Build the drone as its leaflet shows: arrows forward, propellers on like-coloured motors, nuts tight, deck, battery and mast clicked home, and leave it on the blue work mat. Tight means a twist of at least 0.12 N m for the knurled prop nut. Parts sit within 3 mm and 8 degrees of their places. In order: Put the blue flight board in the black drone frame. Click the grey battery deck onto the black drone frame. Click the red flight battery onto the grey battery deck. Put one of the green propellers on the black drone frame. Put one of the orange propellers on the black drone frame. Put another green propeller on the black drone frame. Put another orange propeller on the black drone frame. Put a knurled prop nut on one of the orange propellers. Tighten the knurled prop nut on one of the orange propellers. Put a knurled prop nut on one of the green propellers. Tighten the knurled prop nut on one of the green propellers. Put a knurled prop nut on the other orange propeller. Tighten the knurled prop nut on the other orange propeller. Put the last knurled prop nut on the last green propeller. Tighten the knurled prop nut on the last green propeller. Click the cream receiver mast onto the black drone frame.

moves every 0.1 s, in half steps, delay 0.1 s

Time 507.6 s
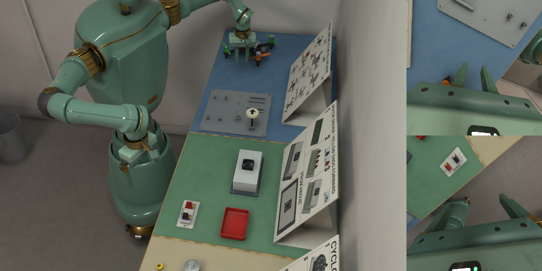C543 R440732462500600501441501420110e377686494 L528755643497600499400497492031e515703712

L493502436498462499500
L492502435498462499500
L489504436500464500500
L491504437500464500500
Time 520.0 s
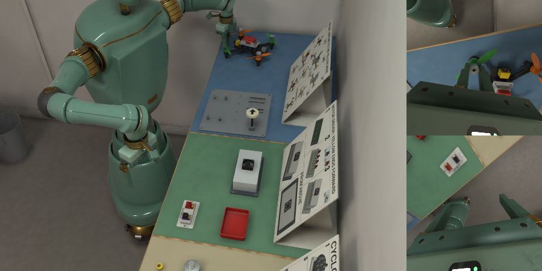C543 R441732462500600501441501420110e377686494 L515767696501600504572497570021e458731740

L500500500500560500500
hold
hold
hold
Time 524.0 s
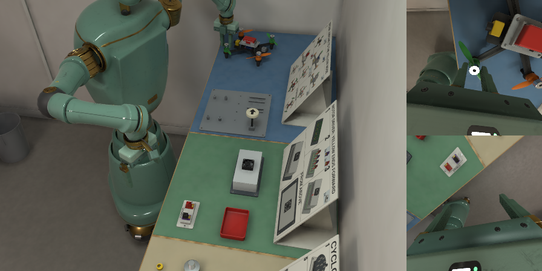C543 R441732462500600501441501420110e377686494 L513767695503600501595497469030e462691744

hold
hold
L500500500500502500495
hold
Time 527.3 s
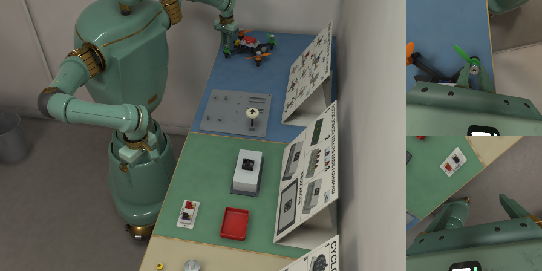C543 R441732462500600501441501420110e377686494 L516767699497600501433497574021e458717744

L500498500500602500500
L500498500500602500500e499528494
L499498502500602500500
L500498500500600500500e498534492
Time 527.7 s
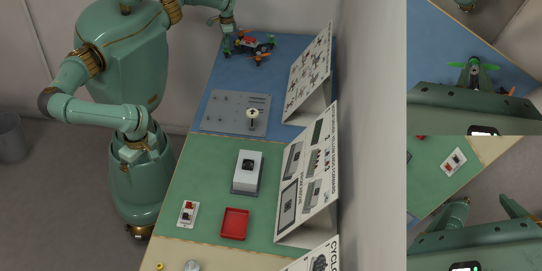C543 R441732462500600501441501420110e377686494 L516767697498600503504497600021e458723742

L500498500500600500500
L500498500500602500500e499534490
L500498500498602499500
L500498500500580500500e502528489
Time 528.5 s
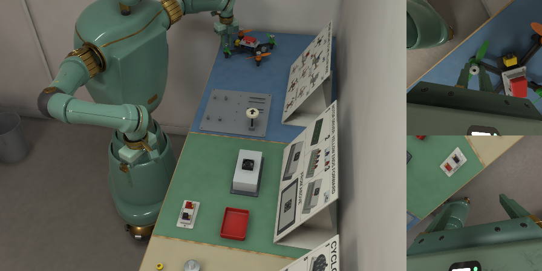C543 R441732462500600501441501420110e377686494 L515767695502600503587497549021e458733739

L499498502500500500509
hold
hold
L500500500500498500500
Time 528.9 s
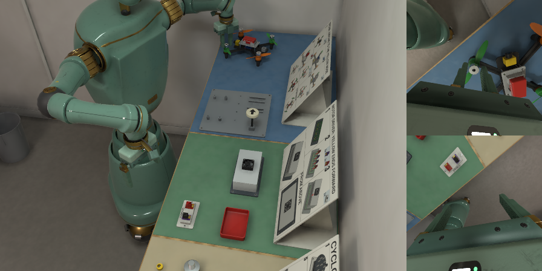C543 R441732462500600501441501420110e377686494 L515767695502600503587497549030e458733739

L500500500500484500500
L499500502500466500500
L499500502500438500500e497480508
L500500500500412500500
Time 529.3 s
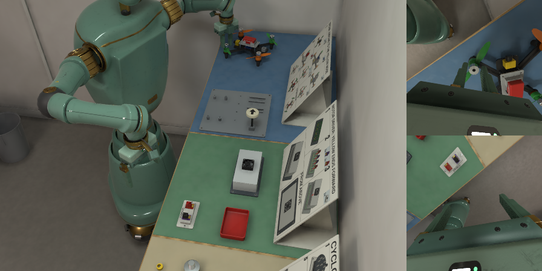C543 R441732462500600501441501420110e377686494 L515767696501600503577497564030e458730740

L500498500500400500500e500466512
L500498500500398500500e499474509
L499500502500398500500
L497500501500398500500e496468510
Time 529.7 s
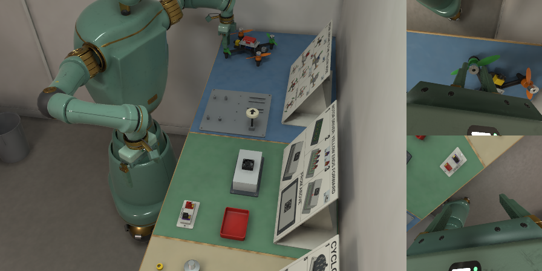C543 R441732462500600501441501420110e377686494 L516767697498600503514497599030e458723742

L500500500501398498500e500470507
L500500500500398500500e501474506
L500498500500400500500
L499498502500398500500e502470504
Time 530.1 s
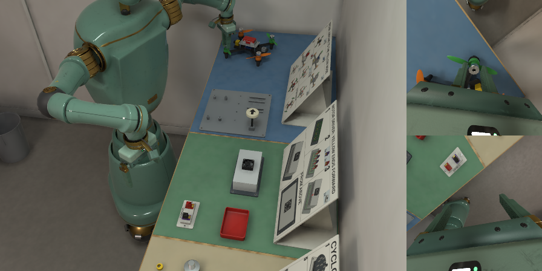C543 R440732462500600501441501420110e377686494 L516767699497600502449497586030e458718743

L500500500500400500500e502474504
L498500499500400500500e503476502
L500498500500398500500
L500498500500398500500e503474502
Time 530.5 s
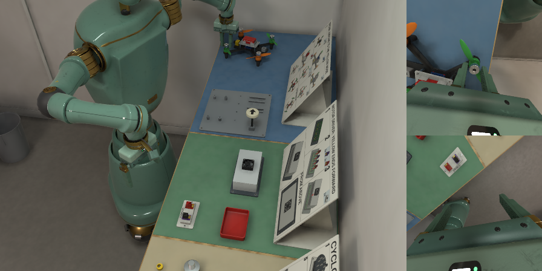C543 R441732462500600501441501420110e377686494 L514767700497600499402497518030e459710745

L499500502500398500500e502478501
L499500502500400500500e502478501
L500500500500398500500e501476503
L500498500500398500500e502478501
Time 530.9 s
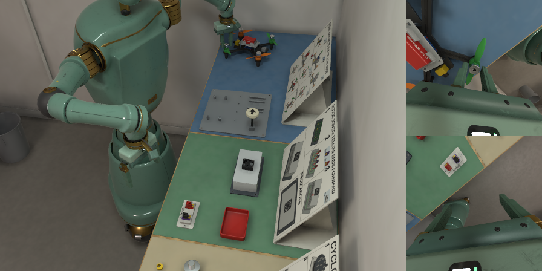C543 R440732462500600501441501420110e377686494 L513767700499600497417497445030e459705745

L500498500500398500500
L500500500500398500500e502476501
L498500499500398500500
L499500502500400500500e500480500
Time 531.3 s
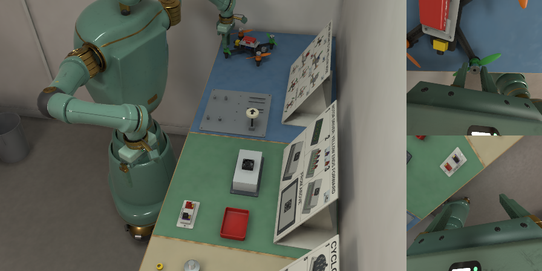C543 R440732462500600501441501420110e377686494 L512767699501600497470497405030e460701745

L499500502500400500500
L500498500498398499500e501482498
L500498500500398500500
L500500500500400500500e504482498
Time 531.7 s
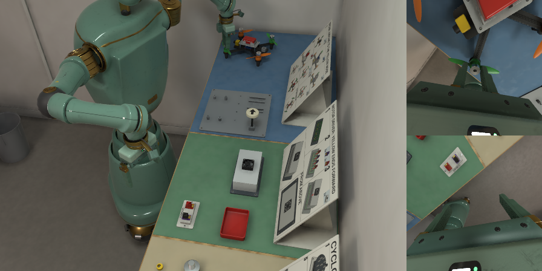C543 R441732462500600501441501420110e377686494 L512767697503600498552497415030e461695744

L498500499500398500500
L497498501500404500500e501484498
L499498502500442500500
L500500500498480499500
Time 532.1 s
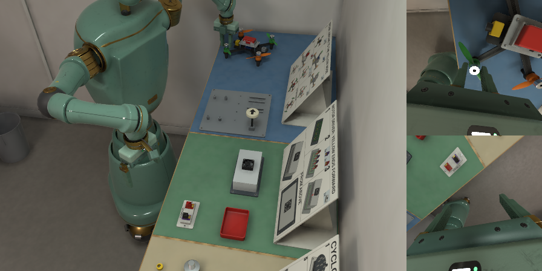C543 R441732462500600501441501420110e377686494 L513767696503600501595498469030e462691744

hold
L500500500500500500495
hold
L499498502500500500495
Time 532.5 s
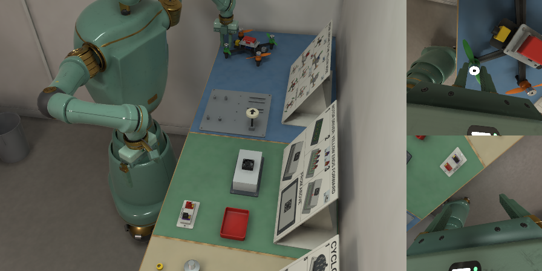C543 R441732462500600501441501420110e377686494 L513767695503600501596497473025e462691744

hold
L500498500500502500495
hold
L500500500501502498495
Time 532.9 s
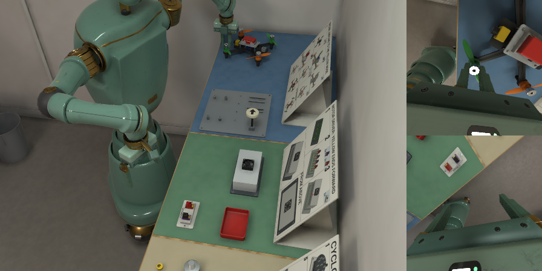C543 R441732462500600501441501420110e377686494 L513767696503600501596497472021e462691744

L499500502501514498500
L499500502500534500500
L499500502500564500500e496514502
L500500500500588500504e495522504
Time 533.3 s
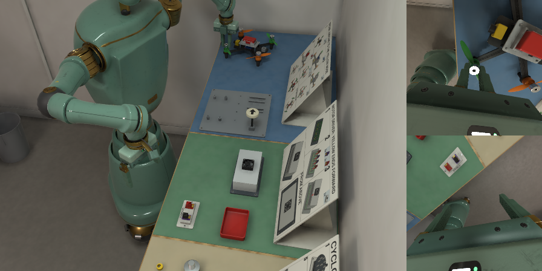C543 R441732462500600501441501420110e377686494 L513767696504600500589497455021e461693744

L498500499500600500500
L497500501500602500500e493522503
L497500501500602500500
L499500502500600500500e497524501
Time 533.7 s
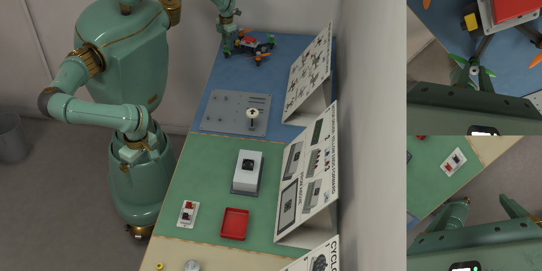C543 R441732462500600501441501419110e377686494 L512767697503600498536497407021e460697744

L499500502502602501500e499526502
L499500502500602500500
L500500500500602500500e496522502
L500500500500600500500e496524502
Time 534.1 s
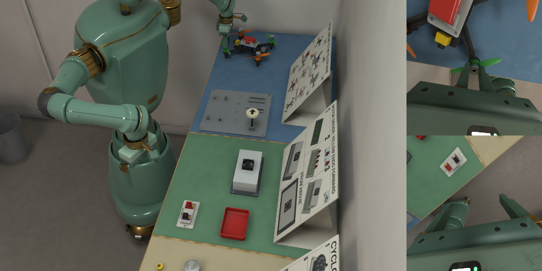C543 R440732462500600501441501420110e377686494 L512767699500600496461497408021e459702745

L500500500500602500500e497526501
L499500502501600498500
L500498500500602500500e494526501
L500498500500600500500
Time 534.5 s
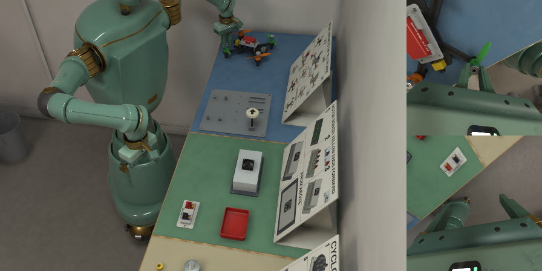C543 R441732462500600501441501420110e377686494 L513767700498600497408497460021e459707745

L502498501500602500500e498526499
L502500501501602498500
L502498501501602498500e497528498
L500498500500600500500e498534496
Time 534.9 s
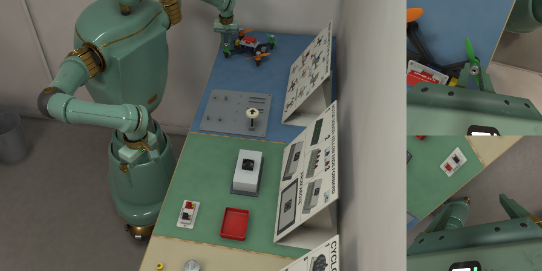C543 R440732462500600501441501419110e377686494 L515767700497600500407497535021e458713744

L500498500500602500500
L500498500500602500500e498526496
L500498500500602500500
L500498500498602499500e494534494
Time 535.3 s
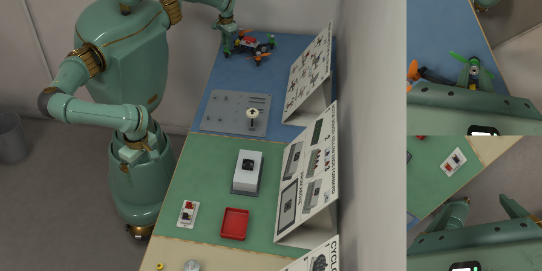C543 R441732462500600501441501420110e377686494 L516767699497600502457497590021e458719743

L500498500498600499500e495536492
L500498500500602500500e501534491
L500500500500600500500
L500500500500600500500e498532492
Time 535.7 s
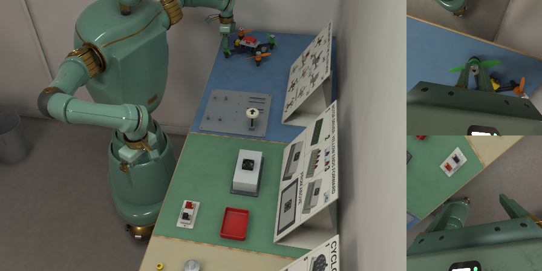C543 R441731462500600501441501420110e377686494 L516767697499600503532497595021e458726742

L500498500500602500500
L500498500500596500500e503532488
L500498500500558500500
L500498500500520500500
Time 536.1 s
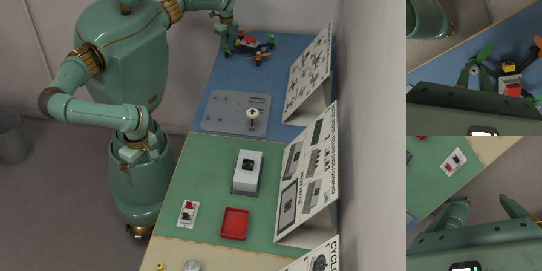C543 R441732462500600501441501420110e377686494 L515767696501600503585497552021e458732739

hold
hold
L500498500500500500514
L500498500500500500509
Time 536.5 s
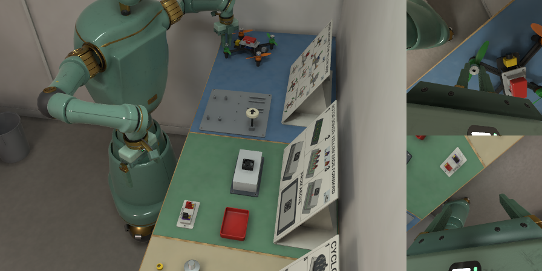C543 R441732462500600501441501420110e377686494 L515767696501600503587497549021e458732739

hold
hold
L497500501500498500500
L497500501500484500500
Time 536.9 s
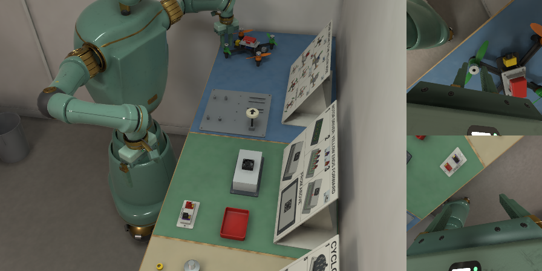C543 R441732462500600501441501420110e377686494 L515767696501600503587497548030e458732739

L500500500500466500500
L500500500500436500500e497484508
L500500500498412499500
L500498500500400500500e498472511
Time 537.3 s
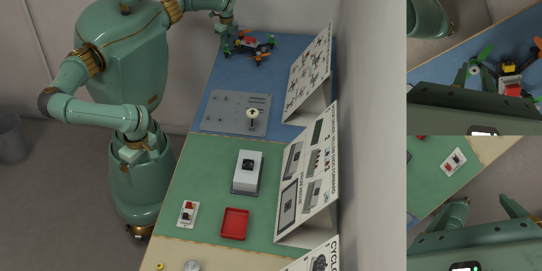C543 R441732462500600501441501420110e377686494 L515767696500600503564497576030e458728741

L499498502500400500500
L499500502500400500500e499466509
L500500500500398500500e499470509
L500498500500398500500e500470507
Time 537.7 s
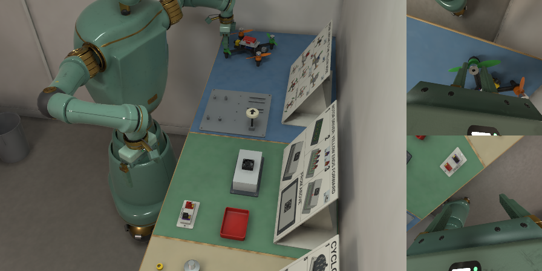C543 R440732462500600501441501420110e377686494 L516767698498600502494497600030e458721743

L500500500500398500500e500470507
L500500500500400500500e501470506
L500500500500398500500e502474504
L500498500500400500500e503476502
